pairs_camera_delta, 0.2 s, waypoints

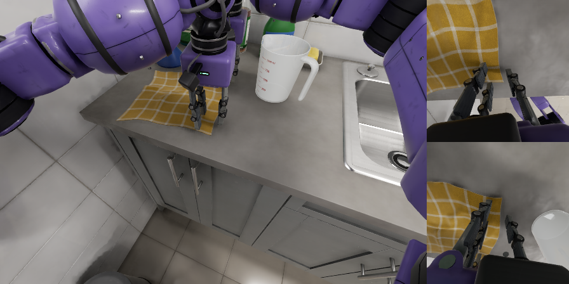R 35 -208 576, 0 63 78, 98 17 -14, 38. L -6 -67 462, 0 63 78, 98 16 -14, 39. Camera 353, 0 -63 -78

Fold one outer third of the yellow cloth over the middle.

R: position x=+0 y=+2 z=+12 rotation rx=+0.0 ry=-5.6 rz=-6.9 grip=-1 | L: position x=-2 y=+2 z=+9
